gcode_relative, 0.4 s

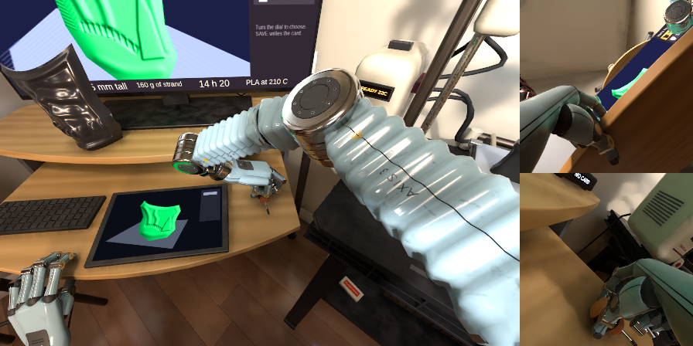R 595 -48 23, 0 0 -100, 21 -98 0, 31, tips 16 66 127, 25 114 127, 7 113 127, -10 65 57, -22 62 51. L 432 410 -14, 96 14 -24, -24 -3 -97, 26, tips 16 -68 127, 25 -110 127, 6 -111 127, -11 -110 123, -28 -107 106. Head -5 42. Camera 181 -6 473, 74 -6 -67, -9 -100 0

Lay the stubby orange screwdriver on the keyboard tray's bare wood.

T1 G91 G1 X-0.2 Y0.7 Z-3.1 A0.0 B0.0 C0.0 S16.2
T2 G91 G1 X0.0 Y0.0 Z0.0 A0.0 B0.0 C0.0 S10.9
